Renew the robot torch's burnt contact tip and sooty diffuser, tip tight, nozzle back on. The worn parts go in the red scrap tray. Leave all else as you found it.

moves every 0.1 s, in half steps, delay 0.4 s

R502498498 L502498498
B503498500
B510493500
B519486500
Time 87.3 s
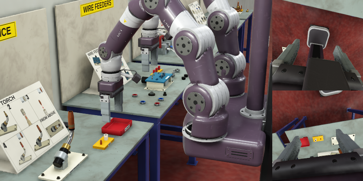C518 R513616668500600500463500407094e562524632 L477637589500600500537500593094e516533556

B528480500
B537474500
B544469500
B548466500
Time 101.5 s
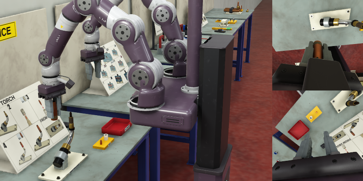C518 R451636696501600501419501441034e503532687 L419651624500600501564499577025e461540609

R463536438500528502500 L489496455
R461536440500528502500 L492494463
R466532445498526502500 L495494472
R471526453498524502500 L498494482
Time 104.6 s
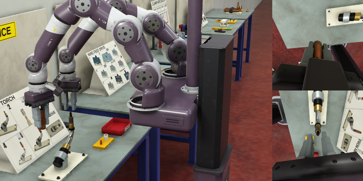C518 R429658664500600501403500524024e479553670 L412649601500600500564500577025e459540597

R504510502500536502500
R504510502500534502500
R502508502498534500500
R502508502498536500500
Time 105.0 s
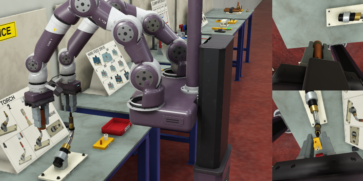C518 R429660664501600500413500550024e478554670 L412649601500600500564500577025e459540597

R504508502500536500500
R504508502500532500500
R502506500500528502500
R502506502500522502500
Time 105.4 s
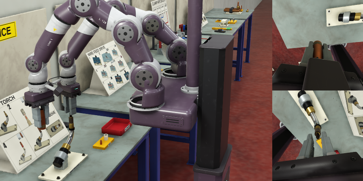C518 R429663664501600500430500571024e477556671 L412649601500600500564500577025e459540597

R502504502500518500500
R502502502500514500500
R502502502500510500500
hold
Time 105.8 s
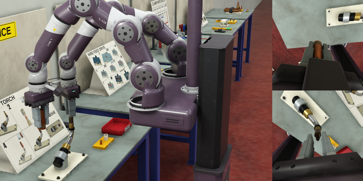C518 R429665664500600500450500586024e477557670 L412649601500600500564500577025e459540597

hold
hold
R504498502500500500476
hold
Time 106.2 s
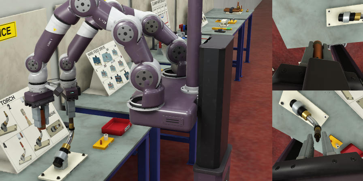C518 R429666664501600500460500592024e476558670 L412649601500600500564500577025e459540597

hold
hold
hold
hold
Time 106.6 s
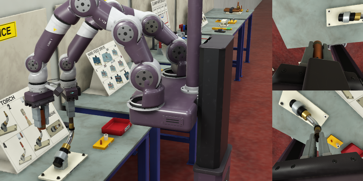C518 R429666664501600500460500592008e476558671 L412649601500600500564500577025e459540597

R502498502500490500500
R502498500500478500500
R502498500500474502500
R502498500498474502500
R502498500498484500500
R502498500500494500500
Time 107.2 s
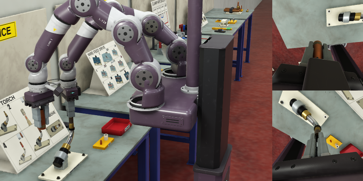C518 R429666664501600500456500590008e476558670 L412649601500600500564500577025e459540597

hold
hold
R502496500500490500500
R502496500500478502500
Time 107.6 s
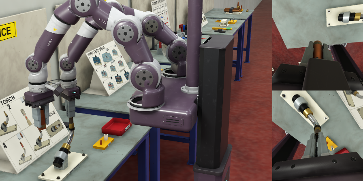C518 R429666664500600500443500582008e476558670 L412649602500600500564500577025e459540597

R502496500498476502500
R502496500498476500500
R502496500500468500500
R502496500500458500500
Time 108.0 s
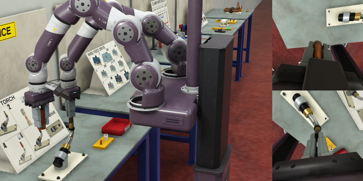C518 R429666664500600500438500579008e476558670 L412649602500600500564500577025e459540597

R502496500498446500500
R502496500498436500500
R502496500500426500500
R502496500500418500500
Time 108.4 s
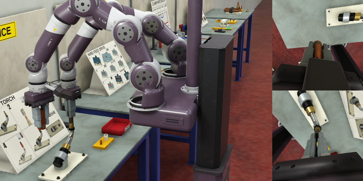C518 R429666664500600500422500563008e476558670 L412649601500600500564500577025e459540597

R502496500498414500500
R502496500498412500500
R502494500500412500500
R502494500500412500500
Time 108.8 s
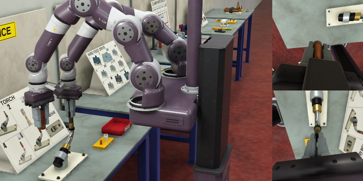C518 R429666664500600500403500524008e476558670 L412649601500600500564500577025e459540597

R502494500498412500500
R502494500498412500500
R502494500500412500500
R504494500500414500500
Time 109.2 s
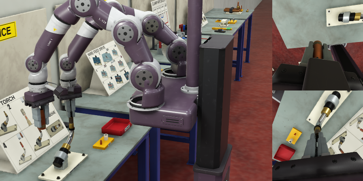C518 R429666664500600500413500451008e476558670 L412649601500600500564500577025e459540597

R504496500500422500500
R504496500500430500500
R504496500500442500500
R504496500500454498500
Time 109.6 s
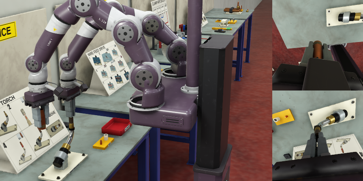C518 R429666664500600500462500407008e476558670 L412649601500600500564500577025e459540597

R504496500500466498500
R504496500500476500500
R504496500500486500500
hold
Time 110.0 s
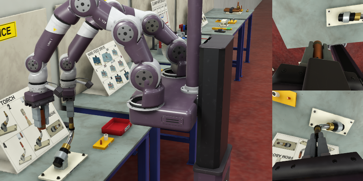C518 R429666664500600500511500401008e477558670 L412649602500600500564500577025e459540597

hold
R504494500500488500500
R502494502500476500500
R502494502500472500500
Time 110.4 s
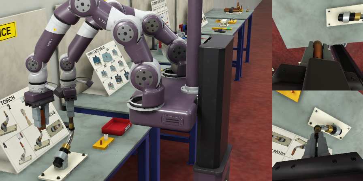C518 R429666664500600500527500404008e477558670 L412649602500600500564500577025e459540597

R504494502500474500500
R504494502500468500500
R504494502500456500500
R502494502500444500500
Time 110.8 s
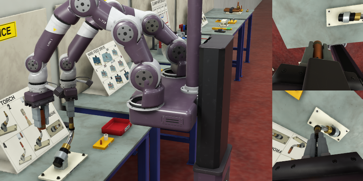C518 R429666664500600500538500408008e477558670 L412649601500600500564500577025e459540597

R502494502500434500500
R502494502500422500500
R502494502500412500500
R502494502500406500500
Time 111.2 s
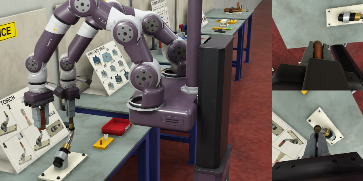C518 R429666664500600500563500423008e477558670 L412649601500600500564500577025e459540597

R502494502502406500500
R502496502500406502500
R502496502500408500500
R502496502502408500500
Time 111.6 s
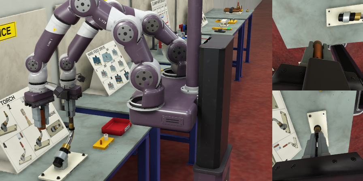C518 R429666664500600500597500474008e477558671 L412649601500600500564500577025e459540597

R502496502500408502500
R502494502500416502500
R502494502500428500500
R502496502500440500500
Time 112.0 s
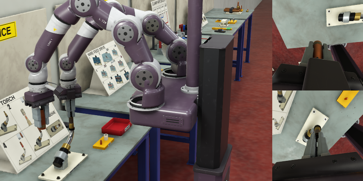C518 R429666664501600500590499543008e477558670 L412649601500600500564500577025e459540597

R500496502500450502500
R500496502500462502500
R500494502500472502500
R500494502500478500500
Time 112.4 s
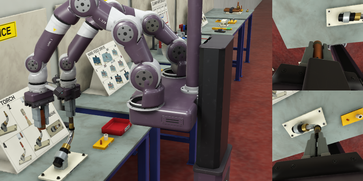C518 R429666664501600500550500587008e477558670 L412649601500600500564500577025e459540597

R500494500500482500500
R500494500500490502500
hold
hold
